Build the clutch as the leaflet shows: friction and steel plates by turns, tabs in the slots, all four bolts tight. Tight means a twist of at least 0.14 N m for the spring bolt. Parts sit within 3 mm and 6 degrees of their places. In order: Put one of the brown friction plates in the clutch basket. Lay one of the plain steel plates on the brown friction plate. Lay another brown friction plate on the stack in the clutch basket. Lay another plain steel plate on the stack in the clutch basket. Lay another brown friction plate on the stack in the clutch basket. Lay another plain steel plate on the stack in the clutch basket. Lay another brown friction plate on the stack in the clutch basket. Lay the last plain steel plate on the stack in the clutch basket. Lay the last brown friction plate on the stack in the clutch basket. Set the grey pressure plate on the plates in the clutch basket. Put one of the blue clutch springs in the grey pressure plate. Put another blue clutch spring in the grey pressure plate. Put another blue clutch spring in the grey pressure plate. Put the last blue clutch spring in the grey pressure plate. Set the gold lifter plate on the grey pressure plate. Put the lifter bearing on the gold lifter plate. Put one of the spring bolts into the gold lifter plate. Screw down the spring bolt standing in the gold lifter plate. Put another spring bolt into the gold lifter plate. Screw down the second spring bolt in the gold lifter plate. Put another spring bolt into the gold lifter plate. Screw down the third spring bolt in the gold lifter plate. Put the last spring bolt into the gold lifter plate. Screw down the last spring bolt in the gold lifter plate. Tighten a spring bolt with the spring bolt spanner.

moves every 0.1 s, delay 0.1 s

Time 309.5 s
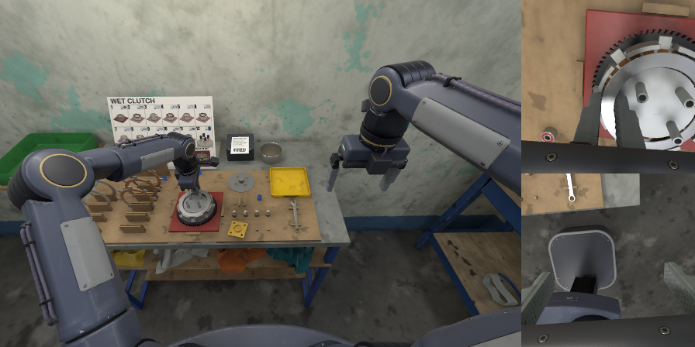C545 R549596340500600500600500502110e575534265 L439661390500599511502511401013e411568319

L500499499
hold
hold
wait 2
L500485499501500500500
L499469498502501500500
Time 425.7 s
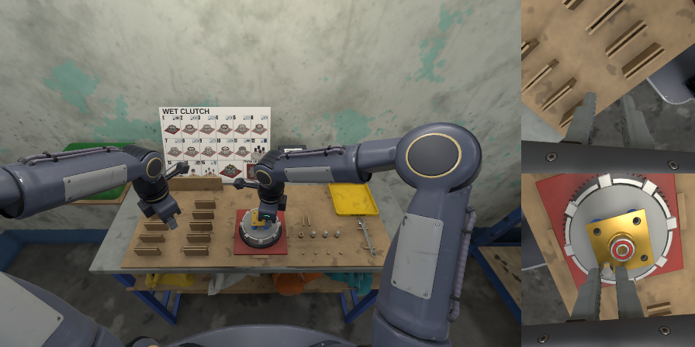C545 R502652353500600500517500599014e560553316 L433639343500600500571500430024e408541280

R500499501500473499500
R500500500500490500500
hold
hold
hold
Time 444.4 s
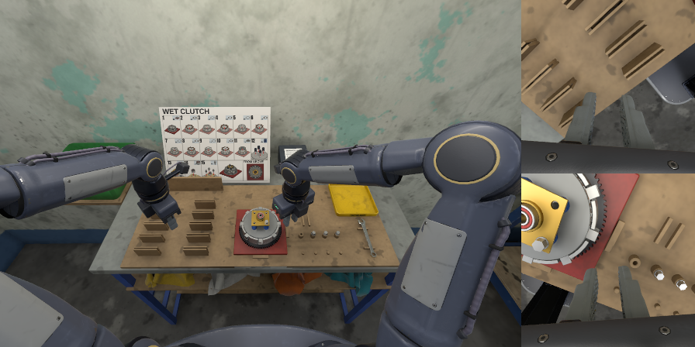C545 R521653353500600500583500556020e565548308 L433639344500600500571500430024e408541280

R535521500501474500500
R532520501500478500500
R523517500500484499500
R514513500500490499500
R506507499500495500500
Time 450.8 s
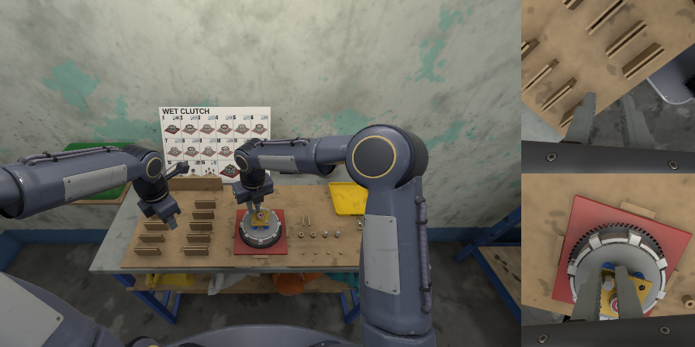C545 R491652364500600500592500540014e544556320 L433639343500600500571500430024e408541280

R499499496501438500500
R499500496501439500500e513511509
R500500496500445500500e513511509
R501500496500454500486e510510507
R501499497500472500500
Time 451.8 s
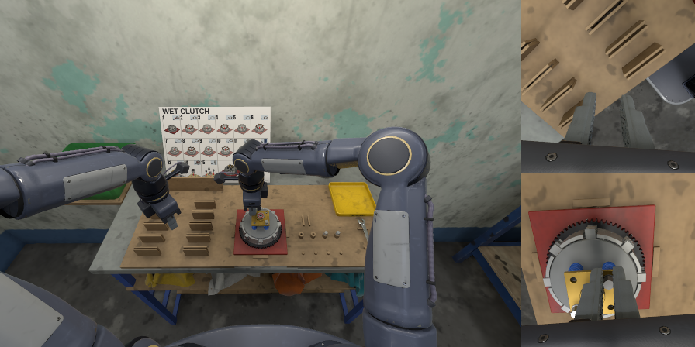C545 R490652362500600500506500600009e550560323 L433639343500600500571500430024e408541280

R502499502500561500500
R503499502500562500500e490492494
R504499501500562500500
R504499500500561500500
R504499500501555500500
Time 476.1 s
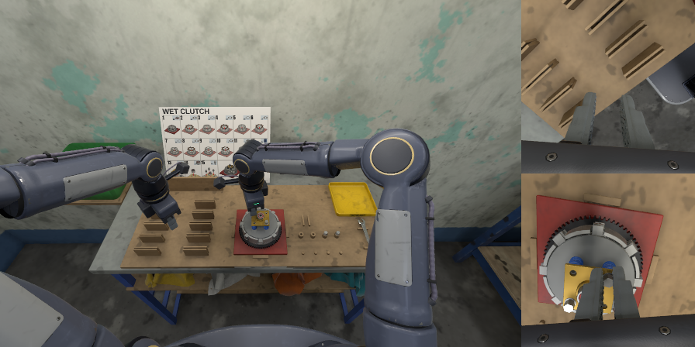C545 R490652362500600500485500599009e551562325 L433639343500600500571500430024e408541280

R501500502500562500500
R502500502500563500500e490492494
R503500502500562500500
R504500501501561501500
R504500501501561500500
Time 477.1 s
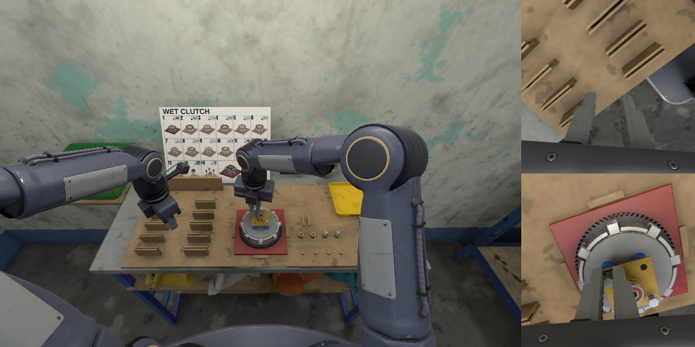C545 R492652364500600500597500476009e540553317 L433640344500600500571500430024e408541281

R498499499500452500500
R497500498500440500500e514512512
R497500498500438500500
R498500497500439499500
R498499496501438500500
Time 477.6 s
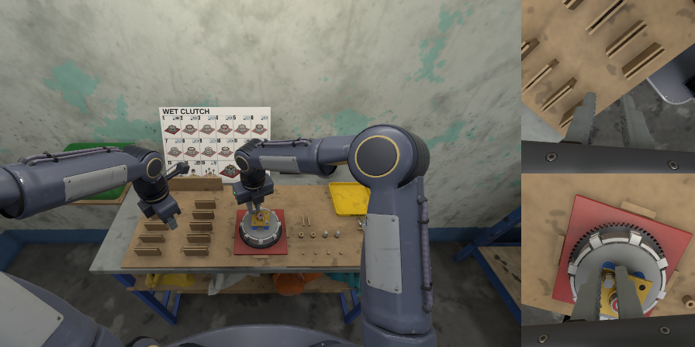C545 R490652364500600500587500549014e545557321 L433640343500600500571500430024e408541280

R499499495500438500500
R500499496500439500500
R500499496500445500500e511512508
R500500496500454500486e510511507
R501500497500473500500
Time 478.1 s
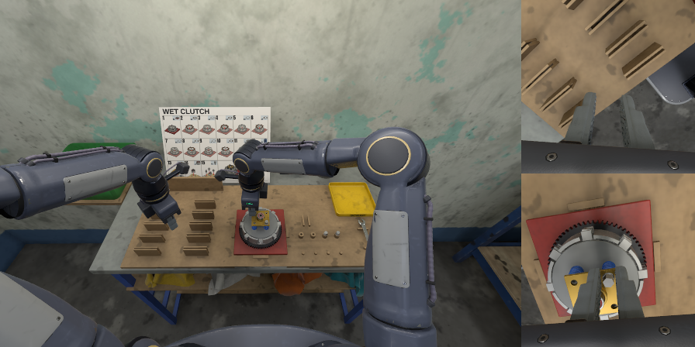C545 R490652362500600500497500600014e551562324 L433639343500600500571500430024e408541280

R501499499500493500500
R500499500500523500500
R500499502501547500500
R500499502501559500500
R501499502500562500500
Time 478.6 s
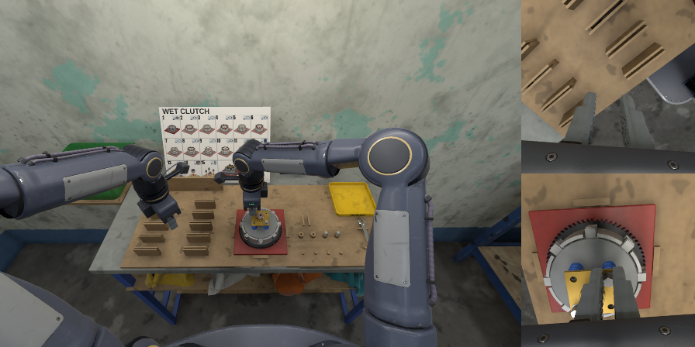C545 R490652362500600500506500600009e550561324 L433639343500600500571500430024e408541280

R502499502500563501500e490492494
R503499502500563501500
R504499502500563500500
R504499501500561500500
R504499500501554500500
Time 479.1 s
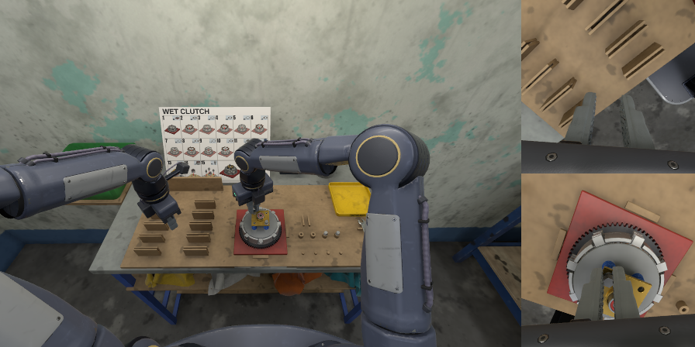C545 R490652364500600500587500548009e544556320 L433639343500600500571500430024e408541280

R504499500501546500514
R503499500500528500505
R502499500500508500500
R500499500501479500500
R499499500501455500500
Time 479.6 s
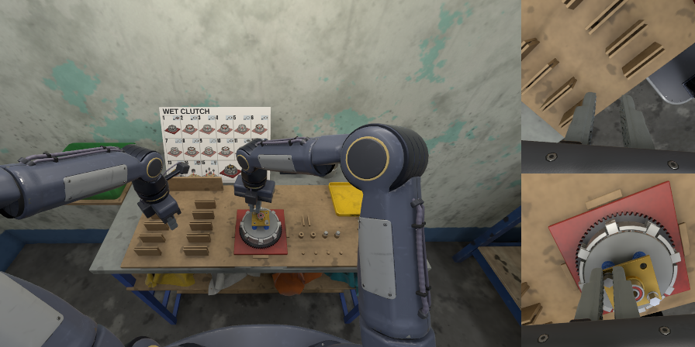C545 R492652364500600500597500476009e541553317 L433639344500600500571500430024e408541281

R498500498500445499500e513511511
R498501497500446499500
R499501496500454500500
R500501497500464500486
R501501498500479500500
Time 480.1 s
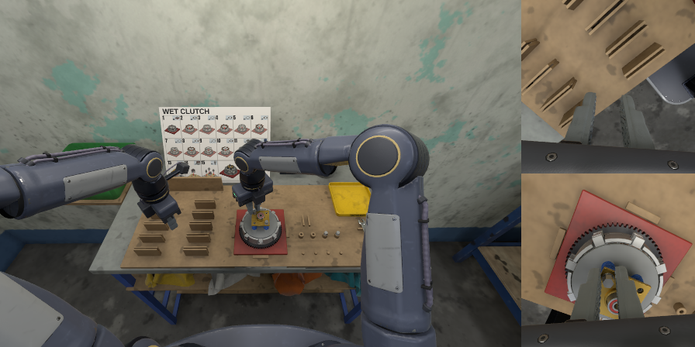C545 R490653363500600500582500557014e546557321 L433639343500600500571500430024e408541280

hold
R501500499500499500500
hold
hold
R501500499500513500500
R502500500500526500500
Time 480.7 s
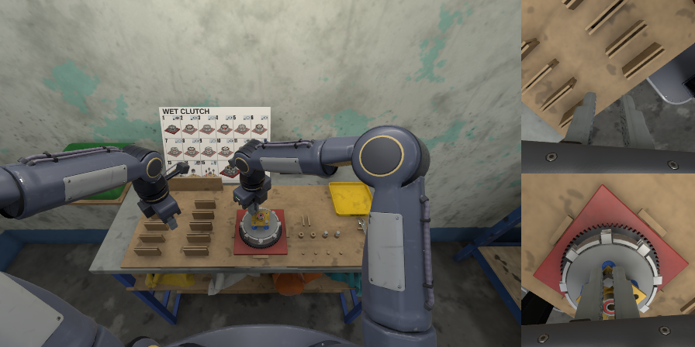C545 R490653363500600500570500572009e547558322 L433639343500600500571500430024e408541280

R502500500500533500500
R502500500500534500500
R502500499500533500500
R502500499501531500500
R502500499501519500500
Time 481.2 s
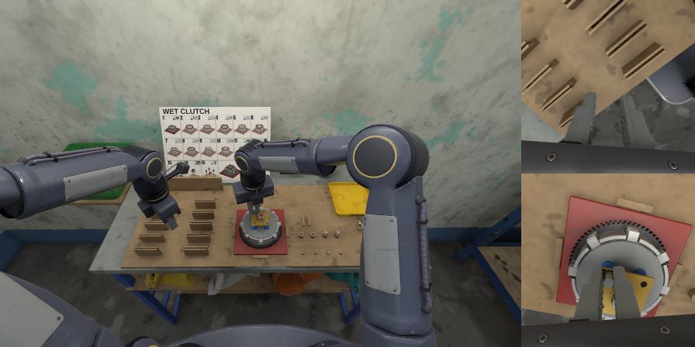C545 R491653364500600500597500526010e543556319 L433639343500600500571500430024e408541280

R501500499500507500500
hold
hold
R501500499500500500514
R501500499500500500506
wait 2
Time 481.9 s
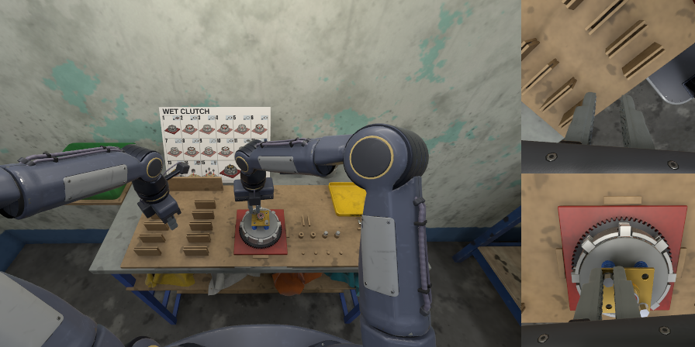C545 R491653364500600500600500509010e542555319 L433639343500600500571500430024e408541280

hold
hold
R501491499
R501478499
R509474497
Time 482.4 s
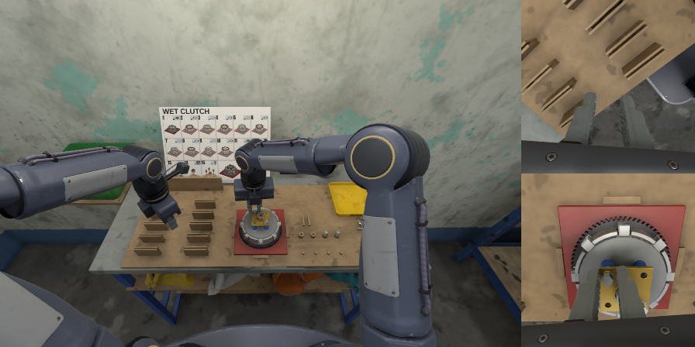C545 R491651363500600500600500509016e542554318 L433639343500600500571500430024e408541280

R523483494500501500500
R540498491500502500504e529490489
R552510488500503500500e534492488
R560517486500503500500
R560520486500503500500
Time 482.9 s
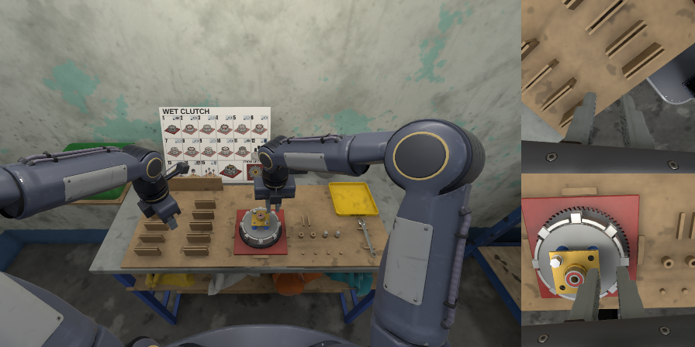C545 R509648360500600500600500506016e553549312 L433639343500600500571500430024e408541280

R560521486500502500500
R560522486500502500500
R558522486500503500500
R554521487500503500500
R544519490
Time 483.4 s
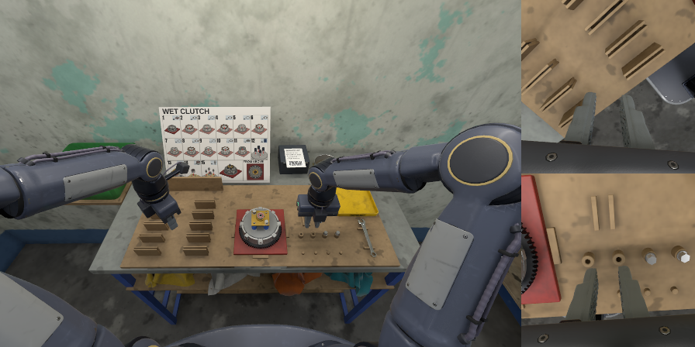C545 R539659353500600500600500501020e569547305 L433639344500600500571500430024e408541280

R529516493500501500500
R515511496
hold
R501500499500500499500
hold
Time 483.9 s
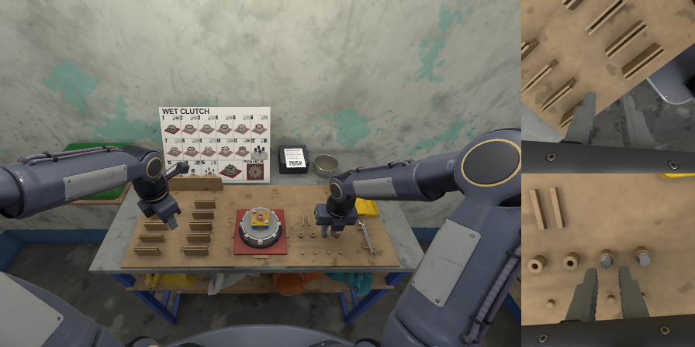C545 R550665351499600500600501500020e574548304 L433639344500600500571500430024e408541280

hold
R499506500
R498512501500500500480
R499510501
hold
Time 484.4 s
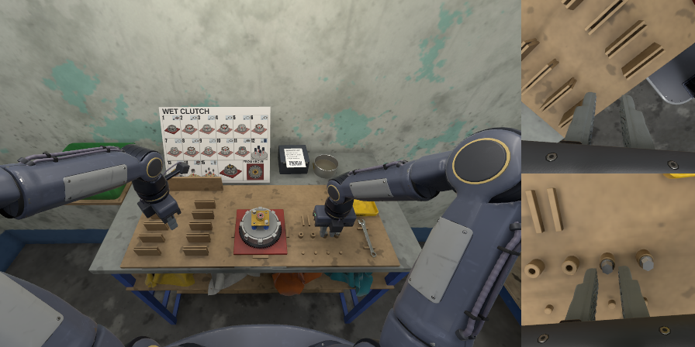C545 R550668351500600500600500500020e573549306 L433639344500600500571500430024e408541281

hold
hold
hold
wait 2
R500482499
R498465499
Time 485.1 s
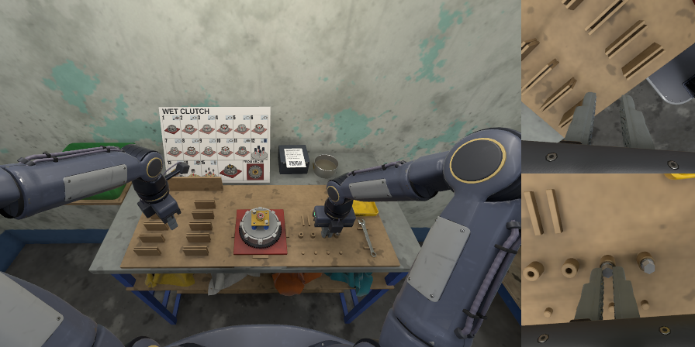C545 R550669351500600500600500500009e573550307 L433639344500600500571500430024e408541280

R487457499500499500500
R474460498500497500500
R458466499500494500500e490492494
R446471499500492500500
R438477500500492500500
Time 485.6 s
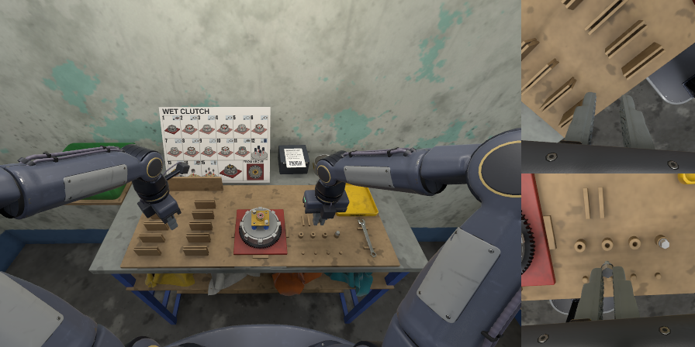C545 R537649351500600500600500506009e571543298 L433639344500600500571500430024e408541281

R435480499500492500500
R434484499500491500500
R435489499500491501500
R440500499500492501500
R448510499500493501500
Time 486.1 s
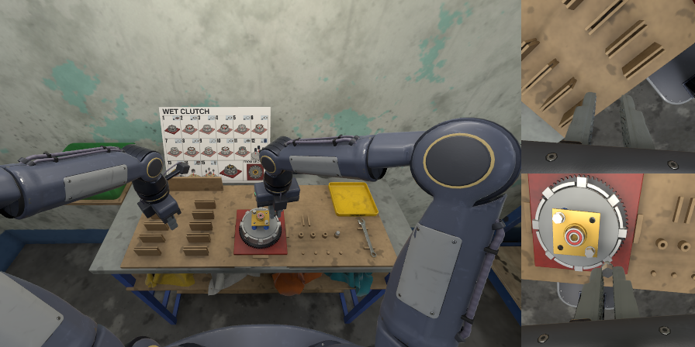C545 R503641351500600500598500521009e557544305 L433639344500600500571500430024e408541281

R467518499
R485519499500498500500
R498512499
hold
hold
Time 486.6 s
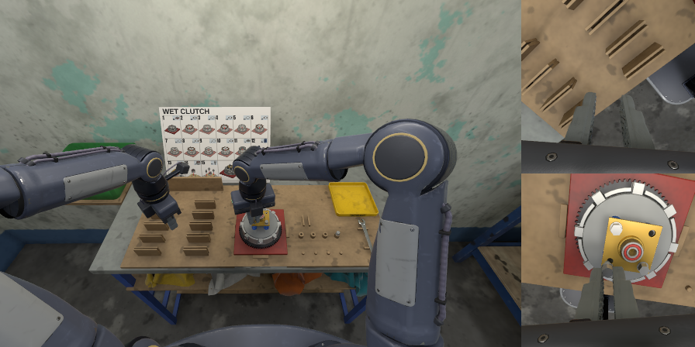C545 R491648351500600500596500526009e546549313 L433639343500600500571500430024e408541280

hold
R502502499
R503506499
R503509499
R502508499
R501505499
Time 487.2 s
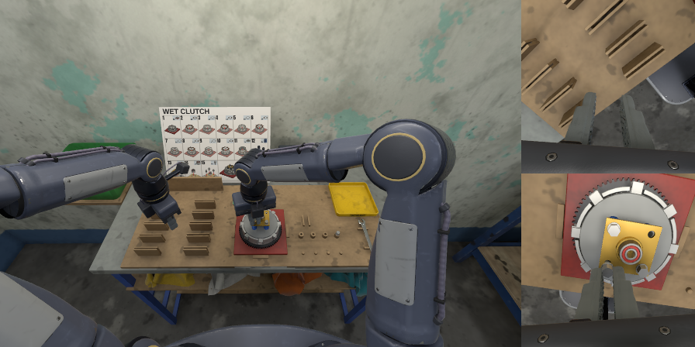C545 R492650351500600500596500526009e546549313 L433639344500600500571500430024e408541280

hold
hold
R500501499500524500500e496499498
R498501499500549500500
R498501499500561500500
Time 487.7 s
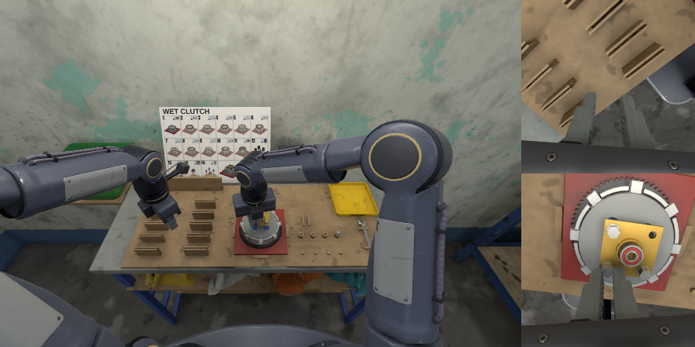C545 R492652351500600500599500515009e545550313 L433639343500600500571500430024e408541281

R498501500500564500500
R498501501500563500500
R499501501500562500500
R499501502501563500500e482496492
R500501502501561500500
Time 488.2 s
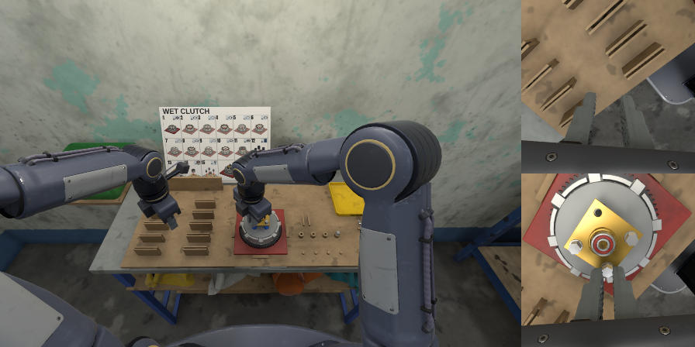C545 R490652352500600500557500418009e536546308 L433639344500600500571500430024e408541281

R501500502500556500500
R501500502500546500514
R501500501500528500505
R501500499501507500500
R501500498501478500500
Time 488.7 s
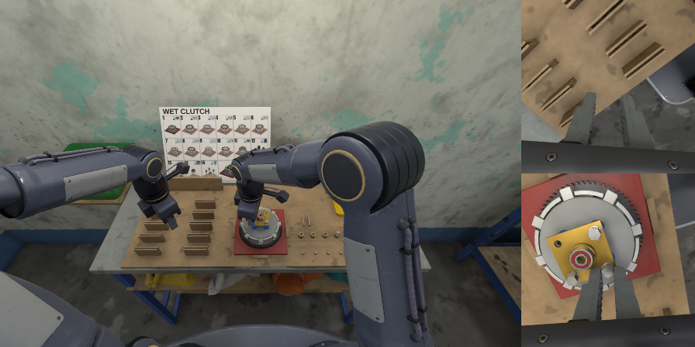C545 R490652353500600500476500403018e528545305 L433640344500600500571500430024e408541281

R501499496500453500500
R501499496500441500500
R502499496500438500500
R503499496500439500500e521506512
R504499496500437500500e522507513
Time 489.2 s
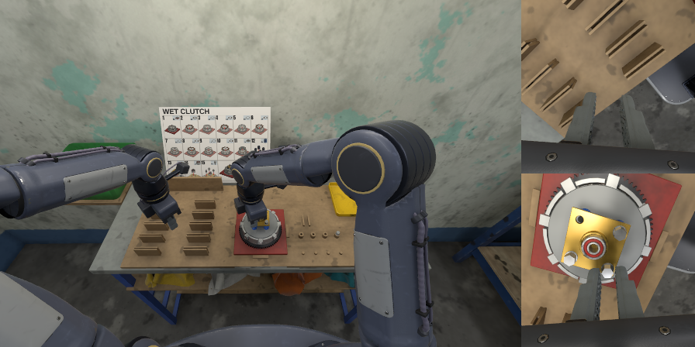C545 R490652352500600500548500413014e534546308 L433639344500600500571500430024e408541281

R504500497500438500500
R504500498500439500500
R503500498500446500500
R503499499500455500486
R502499499500474500500
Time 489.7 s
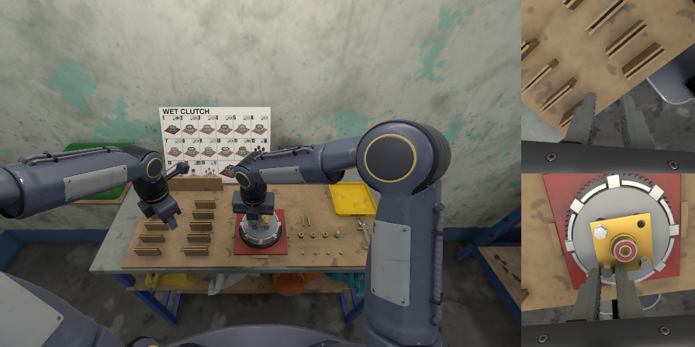C545 R491652351500600500600500494014e544549313 L433640344500600500571500430024e408541281

R501499499500493500500
R499500499500522500500
R498500499500547500500
R498500500500560500500e484494492
R498500500500562500500
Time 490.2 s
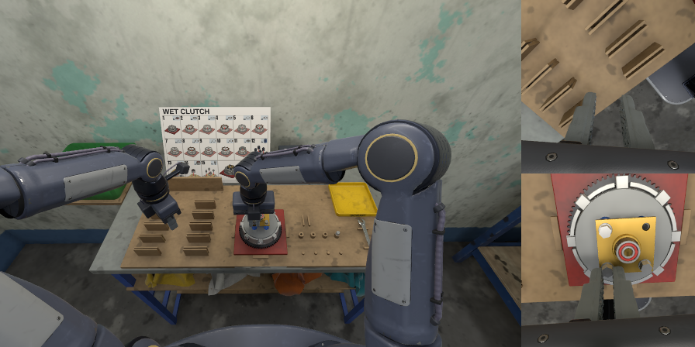C545 R491652351500600500600500494009e543549312 L433639344500600500571500430024e408541281

R498500501500561500500
R499500502500562500500
R499500502500563500500
R500500502501560500500
R501500502501554500500e486498493
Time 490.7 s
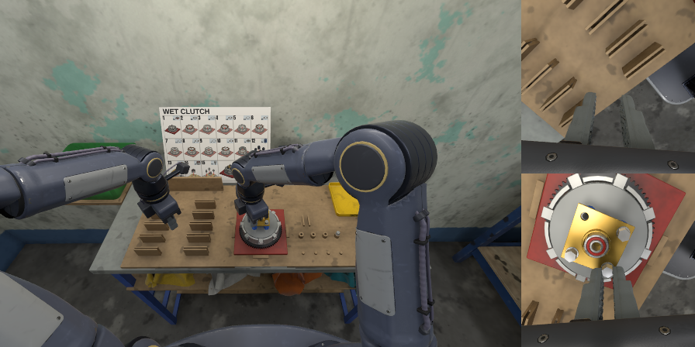C545 R490652352500600500538500407009e534546307 L433640344500600500571500430024e408541281

R501500502500545500515
R502499501500528500505
R501499499500507500500
R501499498501478500500
R501499496501453500500
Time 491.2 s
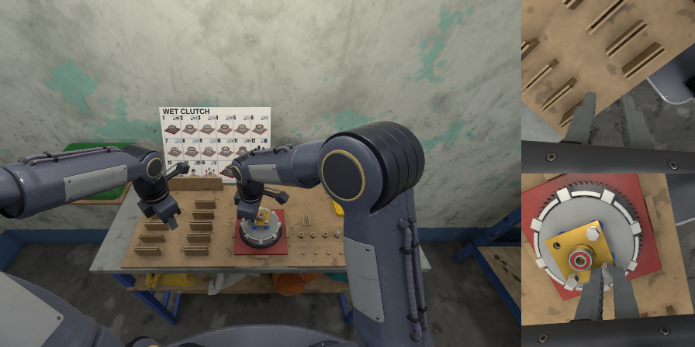C545 R490652353500600500475500403014e529545305 L433640344500600500571500430024e408541281

R502500495500440500500
R502499496500437500500
R503499497500438500500
R503499496500439500500
R504500496500438500500e521508512
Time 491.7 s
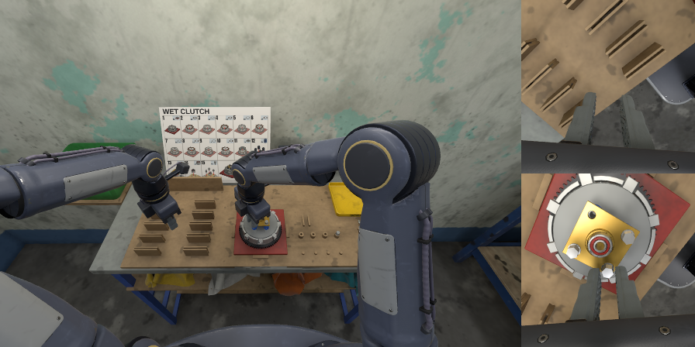C545 R490652352500600500567500426014e537546309 L433639344500600500571500430024e408541281

R504500498500439500500
R504499499500446500500
R503499499500455500486
R502499499500472500500
R501500499500489500500
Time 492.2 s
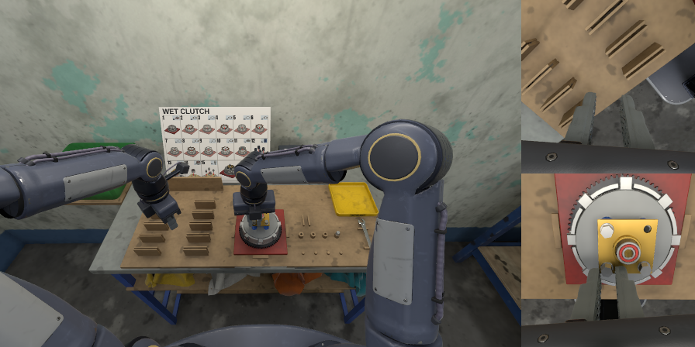C545 R492652351500600500599500517014e546550314 L433639343500600500571500430024e408541280

hold
hold
hold
hold
hold
R500499499500525500500
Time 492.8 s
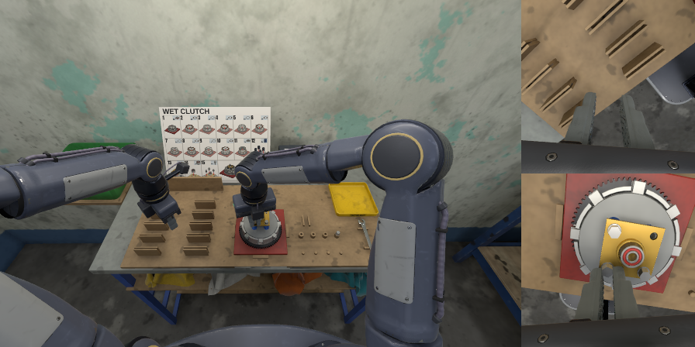C545 R492652351500600500596500527009e546550314 L433639344500600500571500430024e408541280

R498499499500549500500
R498499500500562500500
R498499500500562500500e483494492
R498499501500561500500
R499499502500562500500
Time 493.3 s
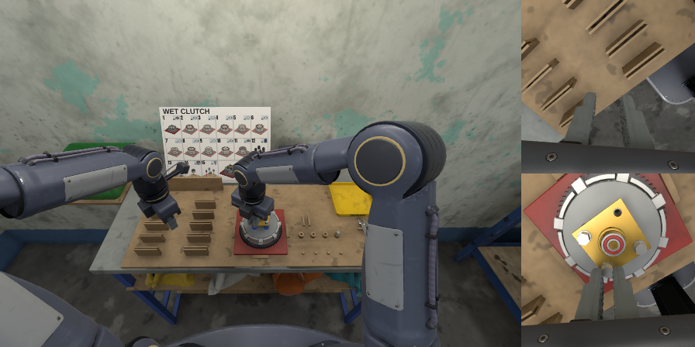C545 R490652351500600500582500442009e540548311 L433639344500600500571500430024e408541281

R499499502501563500500
R500499503501562500500
R501499502500556500500
R502499502500546500514e488499495
R502499501500526500505
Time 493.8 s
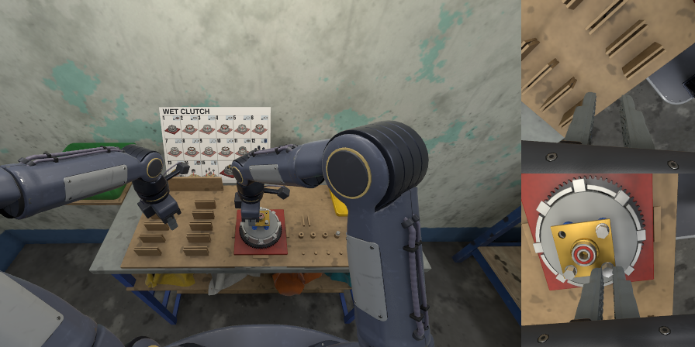C545 R490652353499600500490500401009e530545305 L433640343500600500571500430024e408541281

R502499499500507500500
R501499498501477499500
R501499496501453499500
R501500495500440500500
R502500495500437500500
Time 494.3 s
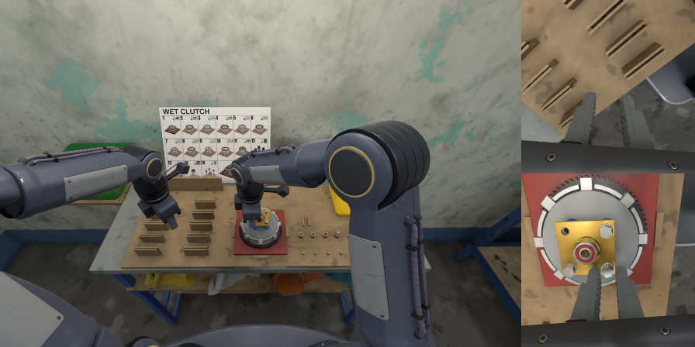C545 R490652353500600500517500401014e531545306 L433640344500600500571500430024e408541281

R503499496500437500500
R503499497500439500500e521507512
R504499497500438500500
R505500498500439500500
R504499499500446500500
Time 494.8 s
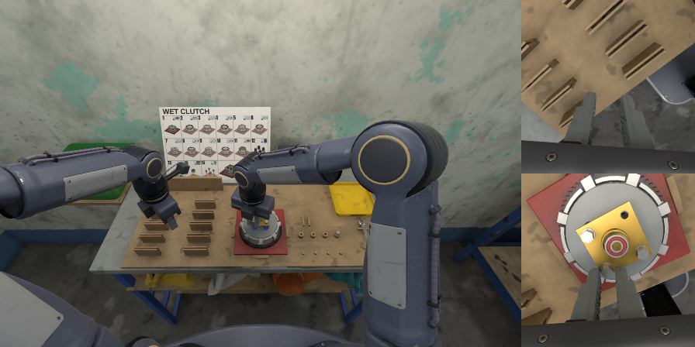C545 R491652351500600500596500472014e541548311 L433640343500600500571500430024e408541280

R503499499500454500486
R502499499500473500500
R501500499500493500500
R499500499500522500500
R499500499500547500500
